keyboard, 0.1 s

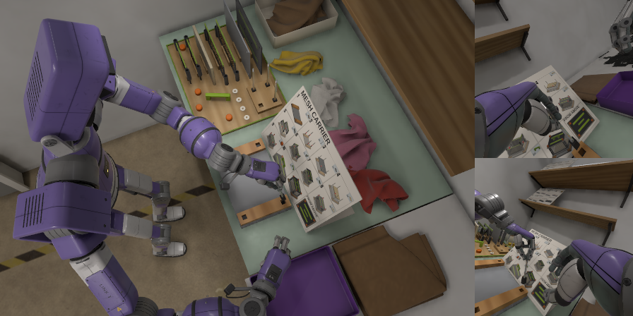R 50 1178 157, 10 84 54, 55 -50 67, 34, tips 15 23 124, 24 71 125, 6 71 125, -10 40 66. L 64 1234 360, 36 91 -18, -93 37 3, 0, tips 15 -42 124, 24 -56 126, 6 -50 124, -10 -40 63. Base. Camera 1414, -5 94 35, 100 5 0

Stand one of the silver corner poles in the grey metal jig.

L> f2
